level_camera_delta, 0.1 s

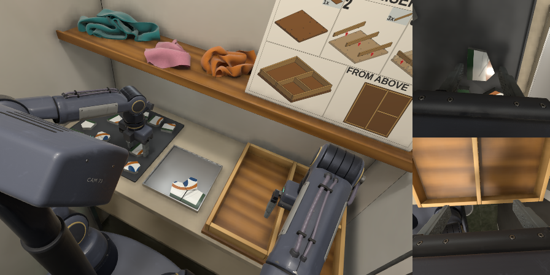R 274 544 278, 0 100 0, 91 0 -41, 110. L -173 691 611, 0 100 0, 87 0 -50, 61. Base. Camera 717, 8 70 71, 99 -12 0

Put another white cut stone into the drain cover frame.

R500500500500500500500 L500500500500500500498
